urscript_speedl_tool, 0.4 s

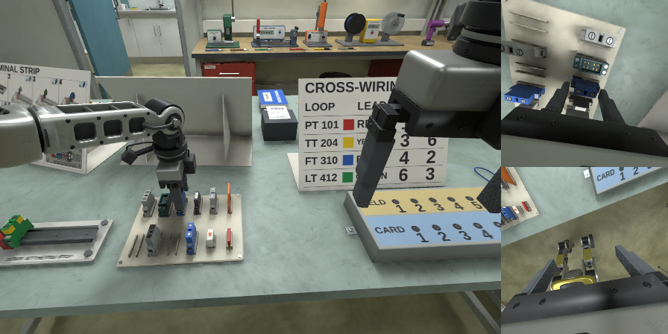R 168 160 169, 0 100 0, 100 0 -6, 110. L -168 416 436, 0 100 0, -6 0 100, 54. Base. Camera 467, 0 60 80, 100 0 0

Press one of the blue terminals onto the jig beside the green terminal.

speedl(in_tool([0.000, 0.000, 0.000, 0.00, 0.00, 0.00]), a=5) # right
rq_move(0) # right
speedl(in_tool([0.001, 0.000, 0.001, 0.00, 0.00, 0.00]), a=5) # left
rq_move(155) # left
set_base([0.000, 0.000, 0.000])
